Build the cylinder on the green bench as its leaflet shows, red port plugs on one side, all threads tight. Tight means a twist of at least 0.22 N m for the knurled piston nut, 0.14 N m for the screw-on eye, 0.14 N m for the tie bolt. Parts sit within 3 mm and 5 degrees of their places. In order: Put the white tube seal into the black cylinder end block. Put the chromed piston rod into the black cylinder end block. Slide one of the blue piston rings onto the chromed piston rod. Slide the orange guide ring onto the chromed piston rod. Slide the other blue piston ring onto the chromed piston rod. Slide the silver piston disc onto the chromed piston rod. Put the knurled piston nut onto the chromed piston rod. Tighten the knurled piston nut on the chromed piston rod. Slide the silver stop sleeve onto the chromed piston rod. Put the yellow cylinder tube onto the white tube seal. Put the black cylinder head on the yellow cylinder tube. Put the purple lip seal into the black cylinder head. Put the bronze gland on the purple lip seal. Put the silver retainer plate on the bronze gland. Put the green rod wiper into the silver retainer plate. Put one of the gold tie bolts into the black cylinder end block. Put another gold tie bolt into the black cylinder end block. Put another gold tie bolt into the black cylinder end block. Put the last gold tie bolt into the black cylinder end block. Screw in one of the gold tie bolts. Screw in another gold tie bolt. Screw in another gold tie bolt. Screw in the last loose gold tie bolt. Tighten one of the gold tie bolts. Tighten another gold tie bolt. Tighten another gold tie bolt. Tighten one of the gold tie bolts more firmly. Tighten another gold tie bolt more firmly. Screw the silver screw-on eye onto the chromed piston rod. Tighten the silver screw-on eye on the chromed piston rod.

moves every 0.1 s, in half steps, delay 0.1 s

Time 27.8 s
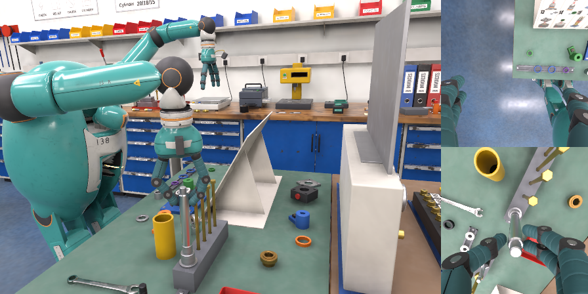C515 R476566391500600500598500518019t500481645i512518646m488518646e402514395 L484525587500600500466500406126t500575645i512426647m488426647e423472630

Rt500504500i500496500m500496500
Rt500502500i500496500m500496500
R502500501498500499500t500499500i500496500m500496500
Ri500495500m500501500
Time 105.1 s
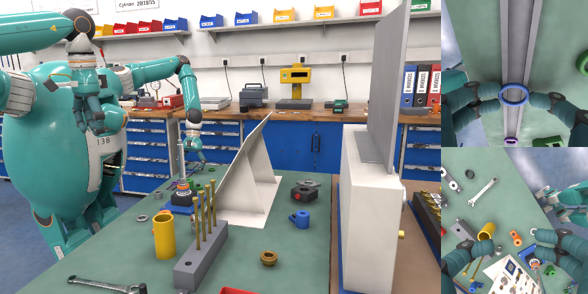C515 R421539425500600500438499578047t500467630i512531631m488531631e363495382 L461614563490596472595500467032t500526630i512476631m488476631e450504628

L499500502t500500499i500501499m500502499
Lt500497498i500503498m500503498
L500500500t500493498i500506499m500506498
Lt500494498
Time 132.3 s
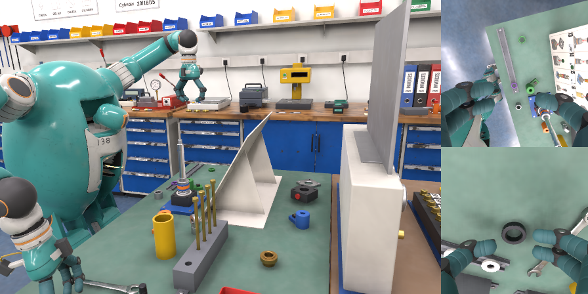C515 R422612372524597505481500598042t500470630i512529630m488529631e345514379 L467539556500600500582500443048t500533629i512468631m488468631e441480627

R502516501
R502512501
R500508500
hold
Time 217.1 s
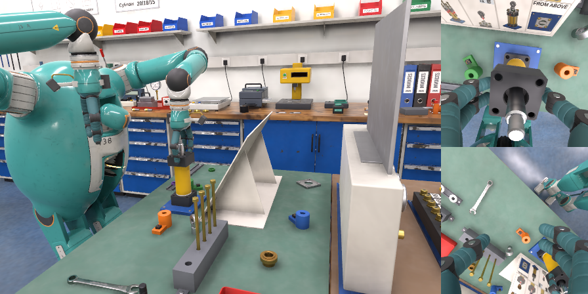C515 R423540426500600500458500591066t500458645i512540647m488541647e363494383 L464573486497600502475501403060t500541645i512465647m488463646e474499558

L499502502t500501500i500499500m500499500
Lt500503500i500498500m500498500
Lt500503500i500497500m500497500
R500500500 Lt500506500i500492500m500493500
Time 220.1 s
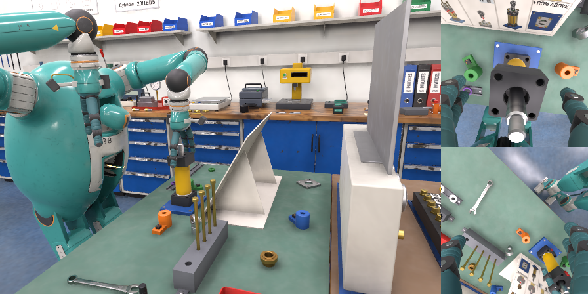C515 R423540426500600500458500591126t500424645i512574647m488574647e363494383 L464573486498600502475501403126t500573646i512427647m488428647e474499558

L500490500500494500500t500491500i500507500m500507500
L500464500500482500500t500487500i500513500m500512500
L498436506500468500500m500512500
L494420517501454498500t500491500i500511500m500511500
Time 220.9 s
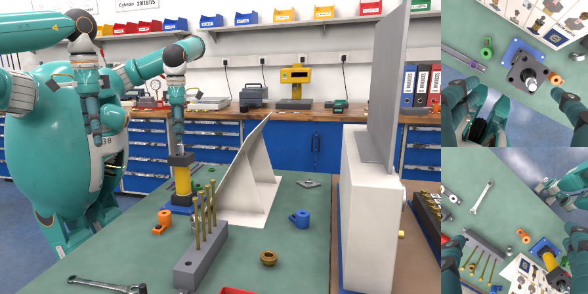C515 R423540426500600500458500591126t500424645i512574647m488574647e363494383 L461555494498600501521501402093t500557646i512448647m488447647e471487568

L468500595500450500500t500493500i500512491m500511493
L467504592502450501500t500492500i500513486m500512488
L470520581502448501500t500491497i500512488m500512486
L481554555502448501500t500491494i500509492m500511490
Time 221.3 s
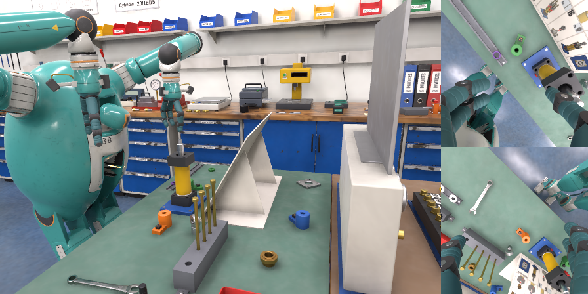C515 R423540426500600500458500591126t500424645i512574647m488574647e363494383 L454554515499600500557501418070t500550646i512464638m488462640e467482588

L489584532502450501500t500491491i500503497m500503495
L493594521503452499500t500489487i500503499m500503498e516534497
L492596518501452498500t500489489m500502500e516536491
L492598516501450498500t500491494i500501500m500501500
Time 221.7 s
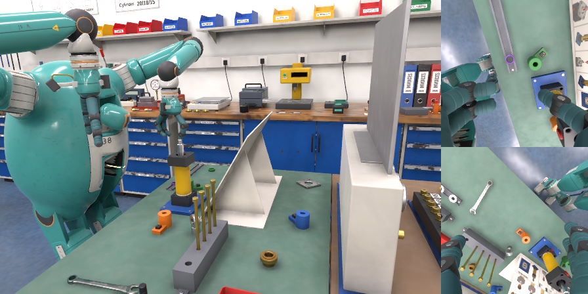C515 R423540426500600500458500591126t500424645i512574647m488574647e363494383 L451570524499600500584501445049t500537637i512471631m488470631e468488593

L492596516501452498500t500499503i500504499m500504499
L493592515499456497500t500507505i500501500m500501500
L494580511498464499500t500501498
L496564507500478500500t500497496
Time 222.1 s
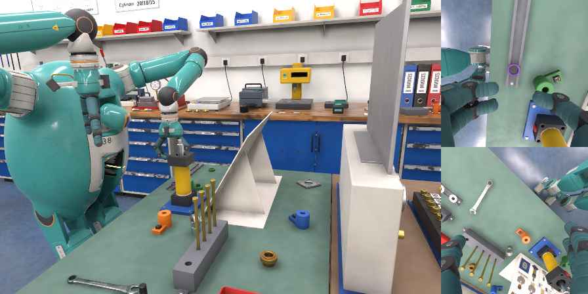C515 R423540426500600500458500591126t500424645i512574647m488574647e363494383 L449591528500600500598500478041t500532634i512474630m488473630e472500591

L499544502500490500500i500499500e508526490
L500520500
Lt500498499
hold
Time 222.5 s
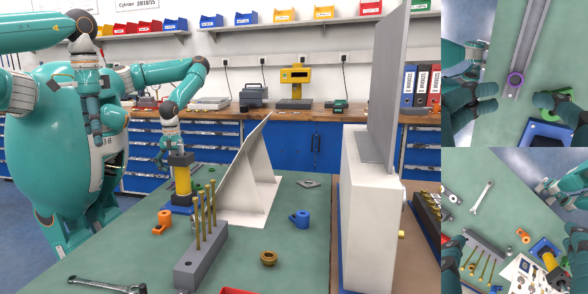C515 R423540426500600500458500591126t500424645i512574647m488574647e363494383 L449601528500600500599500489039t500530630i512473631m488473630e474507589

Lt500499500
L500506500
L501522503
L501536503
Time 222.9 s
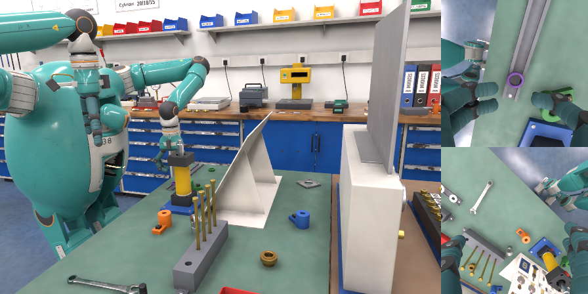C515 R423540426500600500458500591126t500424645i512574647m488574647e363494383 L449602529500600500599500489038t500528629i512473631m488473630e474507589

L500538500
L500534500
L500528500
L500524500
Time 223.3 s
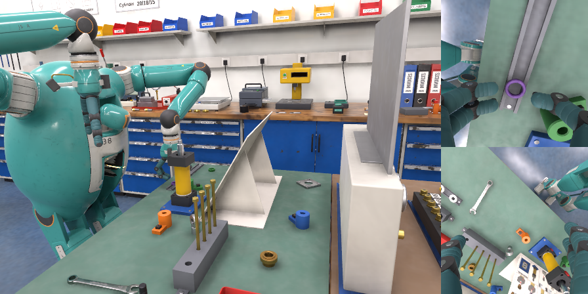C515 R423540426500600500458500591126t500424645i512574647m488574647e363494383 L449610529500600500599500489038t500528630i512473631m488473630e475513588

L500516500
L499510502
L502504501
hold
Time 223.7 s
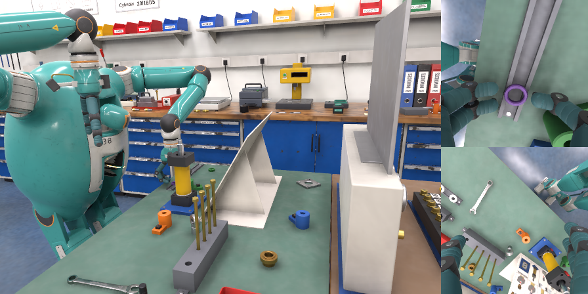C515 R423540426500600500458500591126t500424645i512574647m488574647e363494383 L449613529500600500599500489038t500528630i512473631m488473630e475516588

hold
L500500500501500498500t500497500i500502500m500502500
Lt500495500i500505500m500505500
L498500499
Lt500496500i500505500m500505500
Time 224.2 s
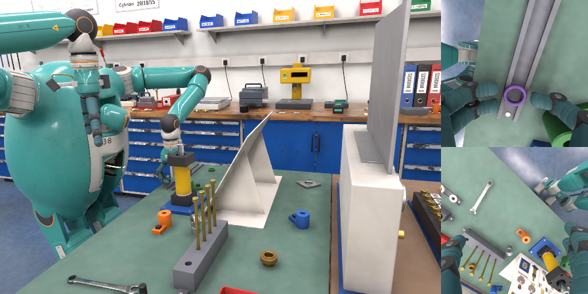C515 R423540426500600500458500591126t500424645i512574647m488574647e363494383 L449614529501600500599499489034t500526630i512475630m488475630e475517588

Li500505500m500505500
Lt500498500i500505500m500505500
Lt500498500i500505500m500505500
Lt500497500i500505500m500505500
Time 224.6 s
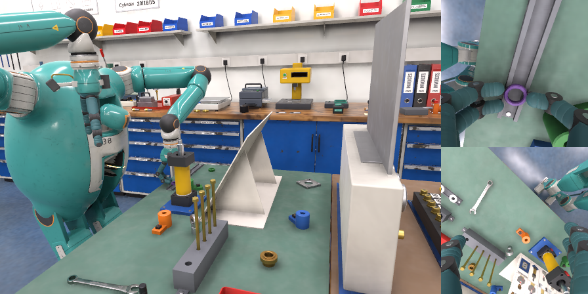C515 R423540426500600500458500591126t500424645i512574647m488574647e363494383 L449614529501600500599499489025t500522630i512481630m488481630e475517588

Lt500496500i500505500m500505500
Lt500500499i500501500m500501500
Lt500498498i500502499m500502499
Lt500495497i500503498m500503498
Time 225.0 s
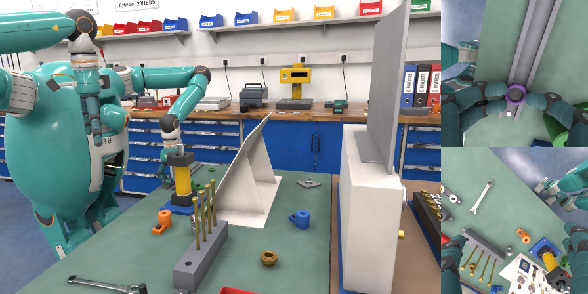C515 R423540426500600500458500591126t500424645i512574647m488574647e363494383 L449613529501600500599499489021t500522631i512484631m488483631e475517588

Lt500494497i500503498m500503498
Lt500493497i500505498m500505498
hold
hold
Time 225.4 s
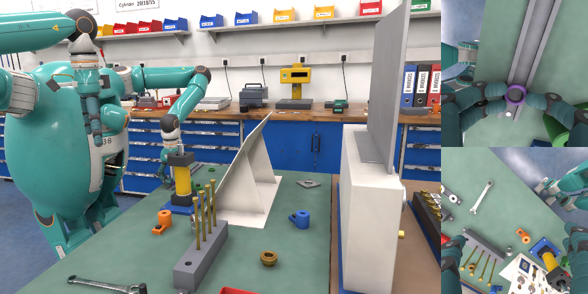C515 R423540426500600500458500591126t500424645i512574647m488574647e363494383 L449613529501600500599499489021t500522630i512484631m488483631e475517588

L500494500
L500486500
L500480500e498480499
L498474499e498474499
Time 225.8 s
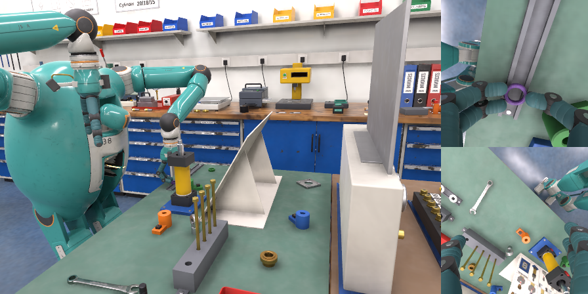C515 R423540426500600500458500591126t500424645i512574647m488574647e363494383 L449612529501600500599499489021t500522630i512484631m488483631e475516588

L503464492500498500500
L508454482500494500500
L511438468500492500500
L512424458500490500500
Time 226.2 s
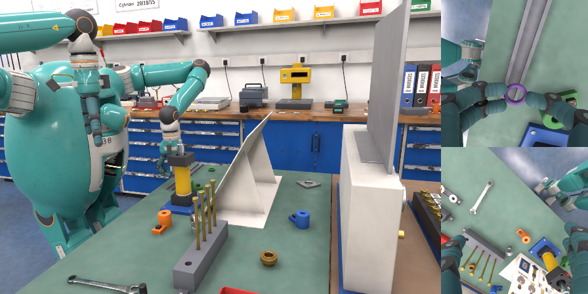C515 R423540426500600500458500591126t500424645i512574647m488574647e363494383 L449604527501600500600499491021t500522630i512484631m488483631e475509588

L516416453500490500500e496444475
L519414451502490501500e494442473
L517412451501488503500e492448474
L515410450499488502500
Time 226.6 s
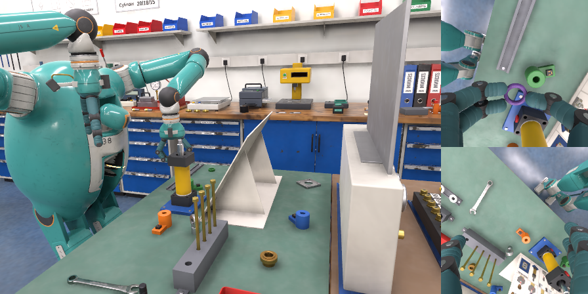C515 R423540426500600500458500591126t500424645i512574647m488574647e363494383 L453586517501600500600499498021t500522630i512484631m488483631e474498582

L515410450500488500500
L516414448500488500500
L517414444500488500500
L517420443500490500500
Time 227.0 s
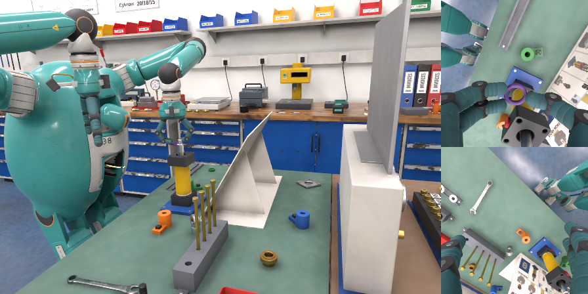C515 R423540426500600500458500591126t500424645i512574647m488574647e363494383 L456566506500600500600500508021t500522630i512484631m488483631e472488577

L523444432500490500500
L526474422500490500500
L522498436501492498500
L514512460501494498500
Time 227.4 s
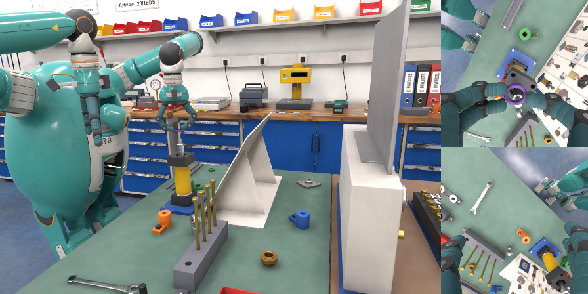C515 R423540426500600500458500591126t500424645i512574647m488574647e363494383 L461554491500600501599500516021t500522630i512484631m488483631e470484564

L508512484498496499500
L504504495
hold
hold
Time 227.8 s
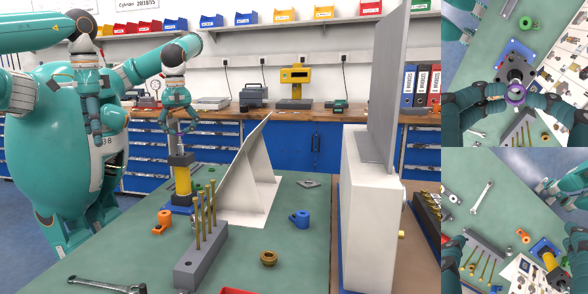C515 R423540426500600500457500591126t500424645i512574647m488574647e363494383 L463555485500600501598500519021t500522630i512484631m488483631e470485559

hold
L497504501
L497508501
L497510501
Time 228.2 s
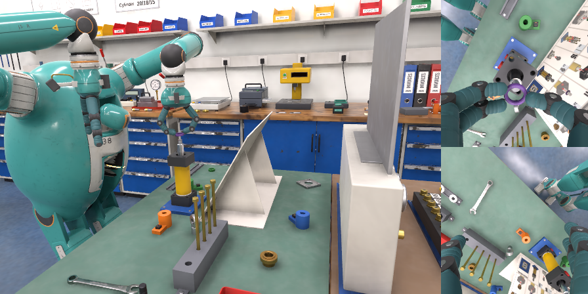C515 R423540426500600500458500591126t500424645i512574647m488574647e363494383 L463556485500600500598500519021t500522630i512484631m488483631e470485559

L497510501
L498510499
L500510500
L500512500
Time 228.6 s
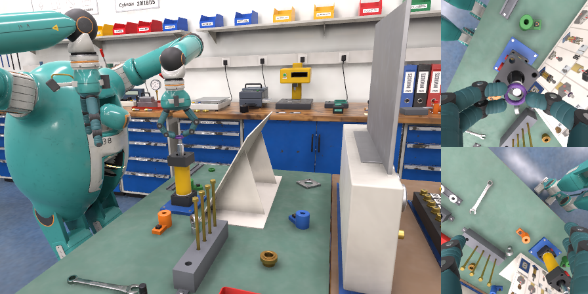C515 R423540426500600500458500591126t500424645i512574647m488574647e363494383 L462558485500600500598500519021t500522630i512484631m488483631e470486559

L500512500
L500510500
L500510500
L500512500e499498497
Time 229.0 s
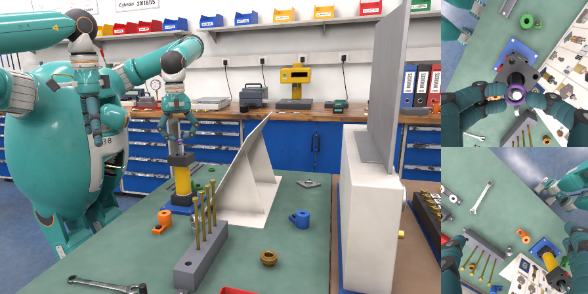C515 R423540426500600500458500591126t500424645i512574647m488574647e363494383 L462560485500600500598500519021t500522630i512484631m488483631e470488559

L499510502
L500508500
L502510501
L502510501
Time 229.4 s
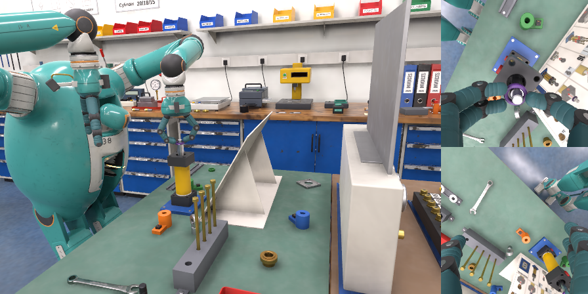C515 R423540426500600500458500591126t500424645i512574647m488574647e363494383 L462563485500600500598500519021t500522630i512484631m488483631e470488558

L500512500
L497514501
L498510499
L500508500
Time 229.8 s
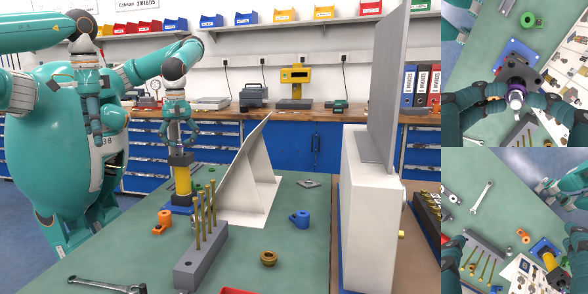C515 R423540426500600500458500591126t500424645i512574647m488574647e363494383 L462565486500600500598500519021t500522630i512484631m488483631e471489558

L500510500
L500510500
L501510498
L501510498
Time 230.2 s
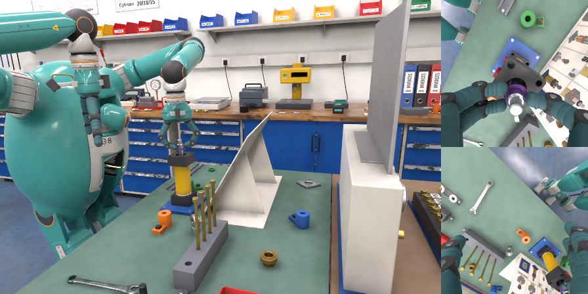C515 R423540426500600500458500591126t500424645i512574647m488574647e363494383 L463567485500600500598500519021t500522630i512484631m488483631e471490558

L500512500
L499512502
L497512501
L498510499
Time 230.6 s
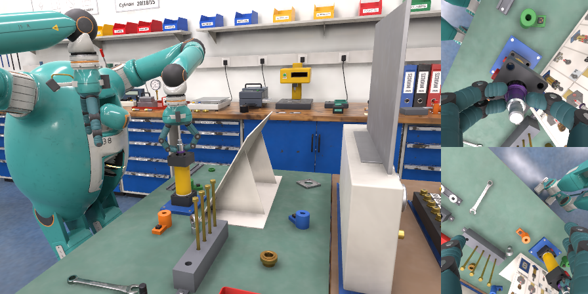C515 R423540426500600500458500591126t500424645i512574647m488574647e363494383 L463570485500600500598500519021t500522630i512484631m488483631e472491557

L500510500
hold
hold
Lt500494498i500506497m500506497
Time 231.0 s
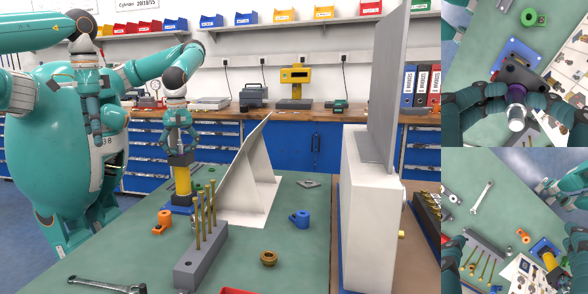C515 R423540426500600500458500591126t500424645i512574647m488574647e363494383 L463571485500600500598500519021t500522630i512484631m488483631e472492557

hold
Lt500495499i500504498m500504498
Lt500498499i500501500m500501500
Lt500500499i500498500m500498500
